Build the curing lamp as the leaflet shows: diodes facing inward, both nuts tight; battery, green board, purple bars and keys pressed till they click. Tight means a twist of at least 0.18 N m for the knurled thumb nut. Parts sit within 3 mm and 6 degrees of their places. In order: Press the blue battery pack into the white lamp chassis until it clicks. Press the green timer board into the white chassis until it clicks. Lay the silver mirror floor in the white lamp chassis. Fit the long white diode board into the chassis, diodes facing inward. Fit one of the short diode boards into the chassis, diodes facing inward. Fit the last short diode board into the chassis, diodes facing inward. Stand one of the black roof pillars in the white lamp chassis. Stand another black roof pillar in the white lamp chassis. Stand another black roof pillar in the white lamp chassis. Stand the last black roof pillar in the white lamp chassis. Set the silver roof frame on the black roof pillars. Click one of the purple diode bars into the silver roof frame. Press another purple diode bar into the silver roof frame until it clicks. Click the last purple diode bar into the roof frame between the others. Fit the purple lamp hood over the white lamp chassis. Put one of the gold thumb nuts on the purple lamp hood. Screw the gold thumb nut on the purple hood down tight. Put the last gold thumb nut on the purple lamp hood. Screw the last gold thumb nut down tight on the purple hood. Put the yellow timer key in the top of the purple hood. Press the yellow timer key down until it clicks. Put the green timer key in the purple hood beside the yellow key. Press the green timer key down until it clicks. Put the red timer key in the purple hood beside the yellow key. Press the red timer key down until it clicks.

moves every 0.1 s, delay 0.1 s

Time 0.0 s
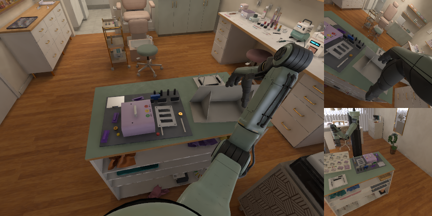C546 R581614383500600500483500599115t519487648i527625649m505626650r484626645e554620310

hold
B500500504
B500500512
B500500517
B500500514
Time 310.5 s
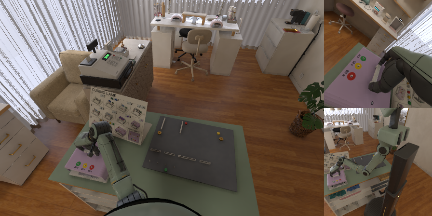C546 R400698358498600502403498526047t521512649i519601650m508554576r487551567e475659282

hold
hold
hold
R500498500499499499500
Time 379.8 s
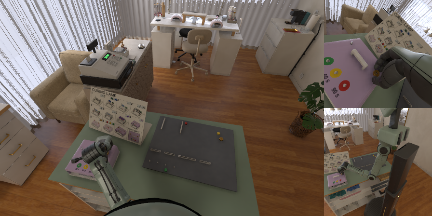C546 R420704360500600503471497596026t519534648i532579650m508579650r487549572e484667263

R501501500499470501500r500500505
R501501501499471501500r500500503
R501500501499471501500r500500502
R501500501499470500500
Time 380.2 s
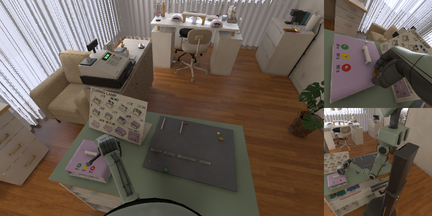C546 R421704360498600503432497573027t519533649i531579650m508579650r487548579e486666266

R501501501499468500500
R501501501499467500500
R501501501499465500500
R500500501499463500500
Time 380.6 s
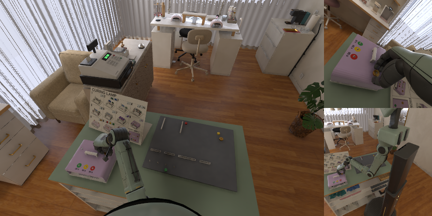C546 R421704360497600502405497532027t519533649i531579650m508579650r487548579e484663277

R500500501499462500500
R500500501498462500500
R500499501498469500500
R500499500499484499500
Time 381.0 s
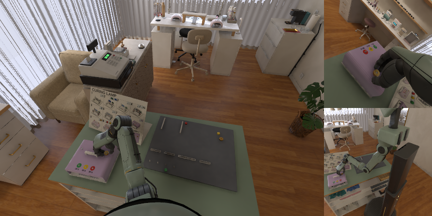C546 R421704360496600500403496476027t519533649i531579650m508579650r487548579e480655293

R501500499499496499500
hold
hold
R500500498500502500500t500504500i500497500m501497500
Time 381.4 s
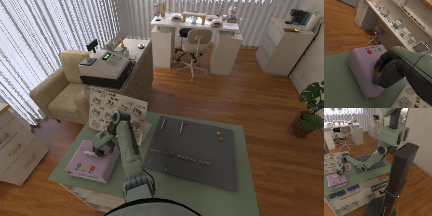C546 R421704361497600499405497469027t519533649i531579650m508579650r487548579e479654295

R500500499500506500500t500506500i500495500m501495500
R500500499499514500500t500506500m500495500
R501500499500523500500t500501500i500499500m499500500
R501501499500531499500t502511497i499496499m499496498r500500499
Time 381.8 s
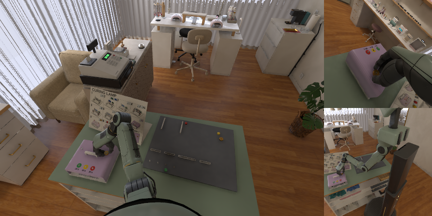C546 R421704360497600499401497484020t519537649i531576650m508575650r487548579e482658288

R500501498500537500500t503520493i498491497m500491496r500500496
R500500498501537500500t503522492i498489496m500489495
R499500499501535500500t503522493i498488497m500489496r500500496
R499500499500534500500t503521493i498488496r500500497
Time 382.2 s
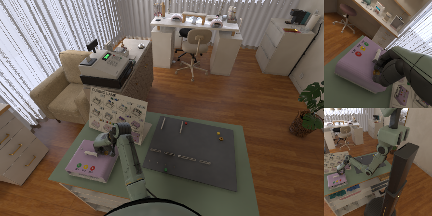C546 R421704360497600501407497537016t519540648i531575650m508575649r487548576e485664273

R499499499501532500500t503523492i498488496m499489496r500500497
R499500499501531500500t503522493r500501497
R499500499501531500500t503520493i498489496m500490496r500501497
R499500499501531500500t503519494i498490497m500491497r500501497
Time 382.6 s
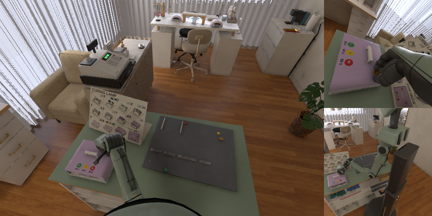C546 R421704360498600502436497577016t518540648i531575650m507574649r487549572e486667264

R499500499500530499500m500492497r500501497
R499500500500530499500t503518494
R499500500500531499500t503517495r500501498
R499500500501532500500i499490497r500502498
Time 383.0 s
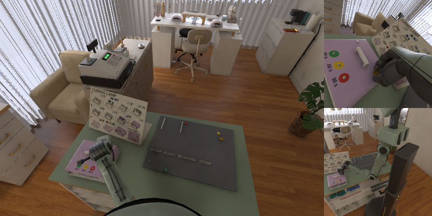C546 R421704359499600503477497597016t518540648i531575650m507574650r487550569e482667263

R499500500501533500500t503516495
R499500500500534499500i499491497m500492497
R498500501499536499500
R498500501500536500500t503515495m500493497
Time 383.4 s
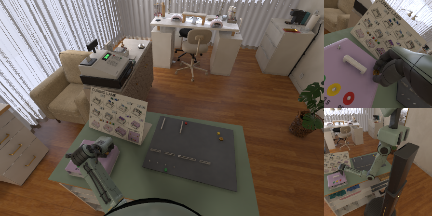C546 R420704359501600503528497596016t518539648i531575650m507574650r487552567e473664268

R499500501500523499500
R500500500500508499500i498492498
Rt504517495
Rt505518494i498491497m500492496
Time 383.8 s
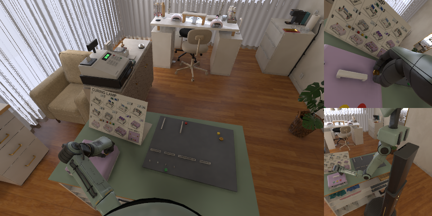C546 R420704359502600503554496584016t518539648i531575650m508574650r487552567e468661271

Rt504518495
hold
R500500500500501500500i498490497
R500500501500506500500
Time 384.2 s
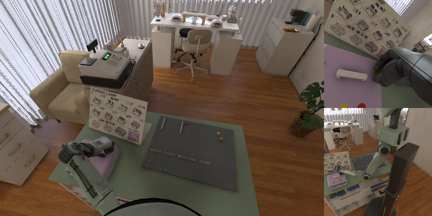C546 R420704359502600503554496584016t519539648i531575650m508574649r487552567e468661271

R500500501500511500500
R499500501500511500500
R499500500500509499500
R500500500500506499500
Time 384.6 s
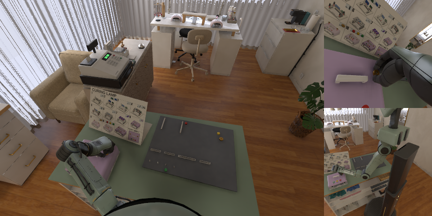C546 R420704359502600503565497576016t518539648i531574650m508574649r487552567e464659274

R500500500500502500500t505517495i498491497m500493497
hold
hold
R500500500500506500500t505516495
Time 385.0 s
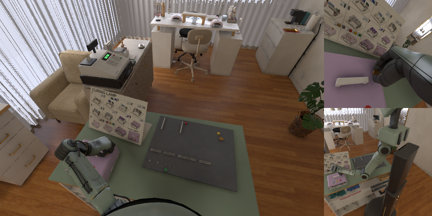C546 R420704359502600502567497574016t518539648i531575650m508574649r487552567e464659275

R500500500500511500500
R500500501500512499500
R500500501500510499500
R500500500
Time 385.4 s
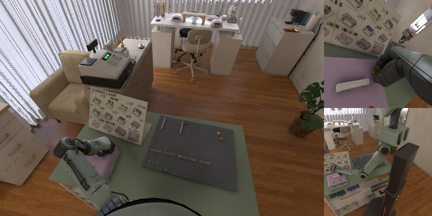C546 R420704360503600502577497563016t518539648i531574650m508574649r487552567e460656278

R500500500500502500500t506517495
hold
hold
R500500500500498500500t502509498i499495499m500496499
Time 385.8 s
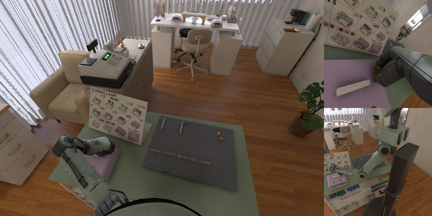C546 R420704359502600502579497561016t519539648i531575650m508574649r487552567e460656278

R500500500500495500500t499500500i500499500m500499500
R500500500500488500500t499499500i500501500m500501500
R500500500501479500500
R501500500501469500500t499499500i500501500m500501500
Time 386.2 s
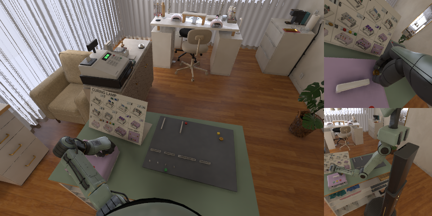C546 R420704359502600502570497572019t519537649i531576650m508575650r487552567e464659274

R501501499500462500500i500501500m500501500
R502501499500461500500t499497500i500503500m500503500
R502500500501462500500t499497499m500503499
R501500500501464501500t500497499m500503499
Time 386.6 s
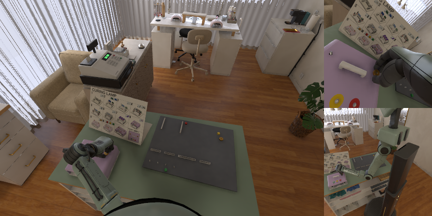C546 R420704359501600503521497598023t518536649i531578650m508578650r487552567e477665266

R501501500500467501500t500498500i500500499m500500499r500499501
R501500500500468501500i500499500m500500501r500498506
R501500501500469501500t501499501r500497508
R502500501500471501500r500497508
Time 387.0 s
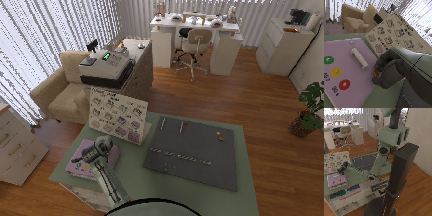C546 R420704359500600503471497596027t518533648i531579650m508579650r487550570e484667263

R502500501500471501500r500499505
R501501501500471501500i500501500r500500503
R501500501500470500500r500500502
R501500501500469500500
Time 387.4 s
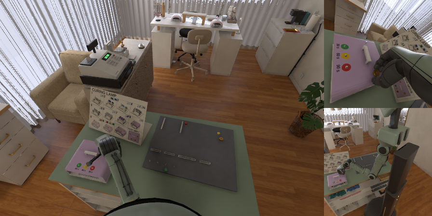C546 R421704360498600503432497573027t519533649i531579650m508579650r487549577e486666266

R501500501499468501500r500500501
R501500501499467501500r500500501
R500500502499473500500r500500502
R500499501499486500500
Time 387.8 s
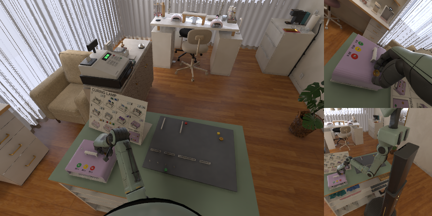C546 R421704360497600502406497533027t519533649i531579650m508579650r487548579e484663276

hold
hold
hold
hold
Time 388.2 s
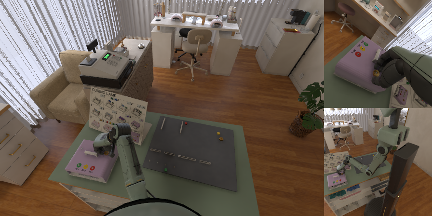C546 R421704360497600501404497526027t519533649i531579650m508579650r487548580e484663278

R500501500500502500500t500504500i499496500m501496500
R500501500500505500500t500506500i499495500m501495500
R500500499500512500500i500495500m500494500
R500499499500520500500t500503499i500498499m500498499
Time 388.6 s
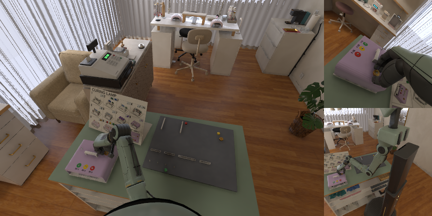C546 R421704360497600501405497532021t519537649i531576650m509576650r487548580e485664275

R500500499500527500500t502513496i499494498m499494497r500500497
R500500499500531500500t503522492i498490496m499489494r500500496
R500500499501531500500t503523492i498489497m499489495
R499499500501531500500t504524491i498488496m500487494r500500496
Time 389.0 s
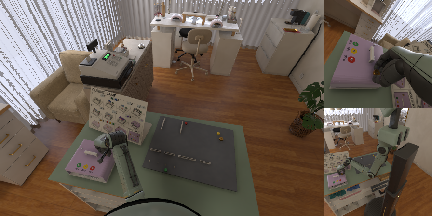C546 R421704359497600501427497568016t518540648i531575649m508575649r487548577e486666266

R499499500501531499500t505526490i498487495m500486494
R500499500501530499500i498486495m499485494r500500497
R500499500500530500500t507526491i498487496r500501497
R500499500500532500500t508525491i497488496m499486494r500501497
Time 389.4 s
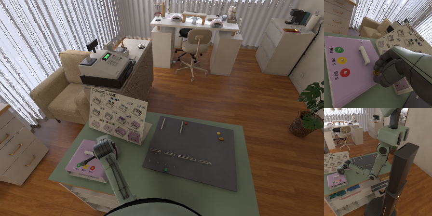C546 R421704359499600503465497593015t516540648i532573649m508575650r487548573e484667262

R500499500501530500500t508524491r500501497
R499499500501519500500t509522492i497490496m500489495r500501497
Rt510520494i497490497m500490496r500501497
Rt511519494i497491497r500501498
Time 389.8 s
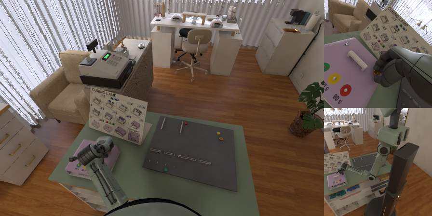C546 R420704359500600504499496600014t515540648i531573649m507574649r487550569e481666263

Rt511518494m500491496r500502499
Rt511517495
hold
R500499500500502500500
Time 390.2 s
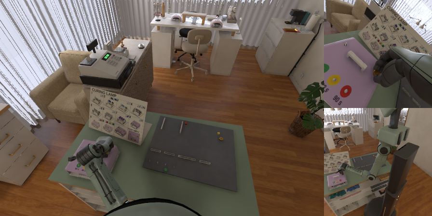C546 R420704359500600504498496600015t516540648i531574650m508574649r487552568e480666263

R500500500500506500500
R500500500500511500500
R500500500500512500500
R500499500500510500500
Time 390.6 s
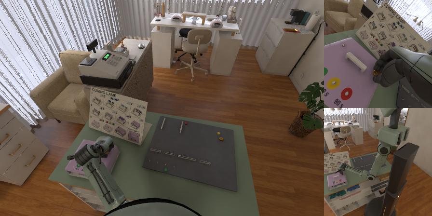C546 R420704359500600503509497600016t517539648i531574650m508574649r487552568e478665265

R500499500500506500500
hold
Rt511518494
hold
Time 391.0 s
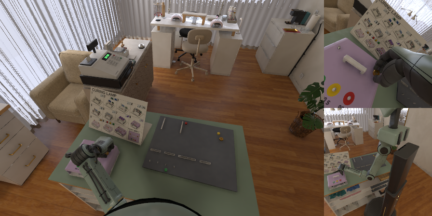C546 R420704359500600503516497599016t517539648i531574650m508574649r487552568e477665265

hold
R500500500500507499500
R500500500500512500500t511520494i498489497
R499499500500512500500
